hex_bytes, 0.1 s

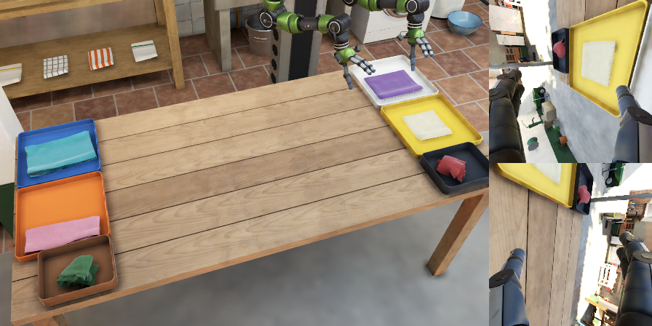R 471 1163 1516, 53 53 -66, 33 -85 -41, 126, tips 0 -76 145, 12 74 146, -12 74 147. L 750 1161 1633, 13 53 -84, -8 85 52, 126, tips 0 75 145, 12 -74 146, -12 -74 147. Base. Camera 1393, 0 74 67, 100 0 0

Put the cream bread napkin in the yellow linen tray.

7FD80280F8008008000008008008008008008008008008007FD7FF80C8008008000008008008008008008008008008007B9800800
